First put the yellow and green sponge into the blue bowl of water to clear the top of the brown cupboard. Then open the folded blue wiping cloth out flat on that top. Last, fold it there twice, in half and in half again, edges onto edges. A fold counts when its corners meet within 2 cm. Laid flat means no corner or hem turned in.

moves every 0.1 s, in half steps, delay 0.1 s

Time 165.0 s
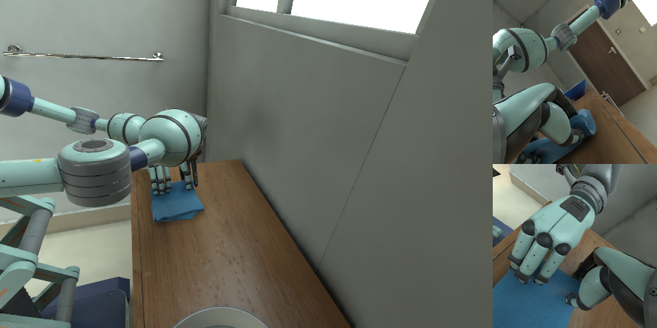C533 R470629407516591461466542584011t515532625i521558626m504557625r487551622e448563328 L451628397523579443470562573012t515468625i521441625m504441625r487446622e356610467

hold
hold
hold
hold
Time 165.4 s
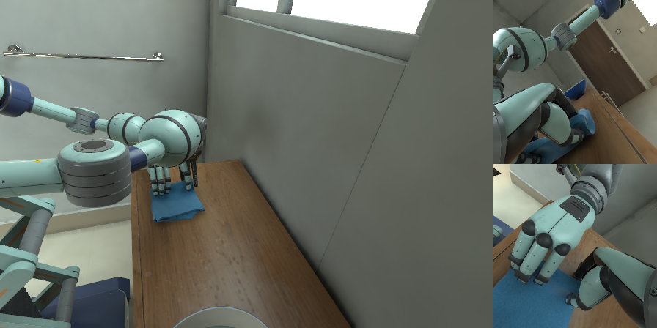C533 R470629406516591461465542584011t515532625i521558626m504557625r487551622e448563328 L451628397523579443470561573012t515468625i521441625m504441625r487446622e356611467

hold
hold
hold
hold
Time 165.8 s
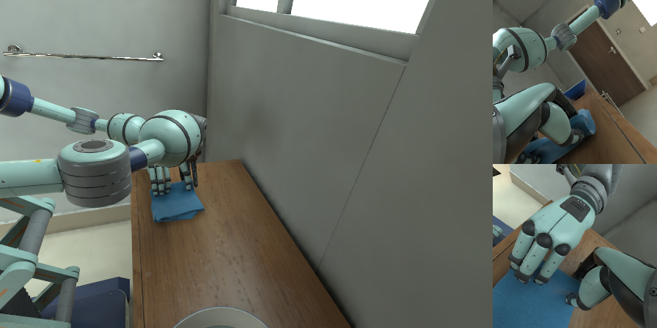C533 R470629406516591462465542584011t515532625i521558626m504557625r487551622e448563328 L451628397523579443470561573012t515468625i521441625m504441625r487446622e356611467

hold
hold
hold
hold
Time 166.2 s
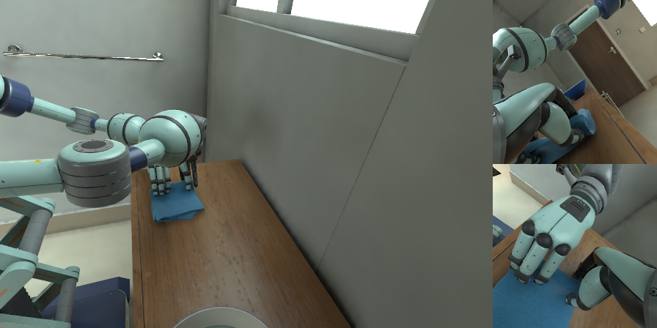C533 R470629406516591462465542584011t515532625i521558626m504557625r487551622e448563328 L451628397523579443470561573012t515468625i521441625m504441625r487446622e356611467

hold
hold
hold
hold
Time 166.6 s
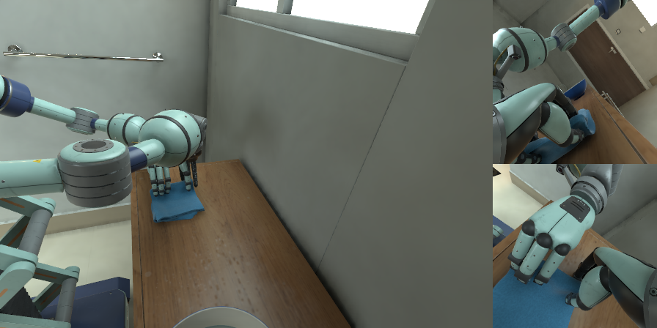C533 R470629406516591462465542584011t515532625i521558626m504557625r487551622e448563328 L451628397523579443470561573012t515468625i521441625m504441625r487446622e356611467

hold
hold
hold
hold
